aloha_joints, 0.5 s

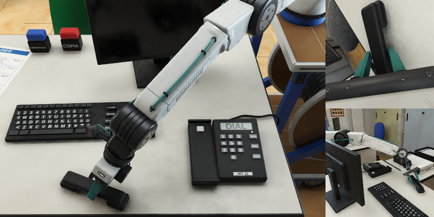R joints -47 82 27 -15 44 82, 922 641 31, 46 22 -86, -35 -84 -41, 39. Camera 759 1017 768, 0 -66 -75, -100 0 0
[-0.816, 1.428, 0.465, -0.266, 0.760, 1.433, 0.36]

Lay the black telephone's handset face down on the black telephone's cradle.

[-0.819, 1.305, 0.588, -0.269, 0.761, 1.437, 0.01]
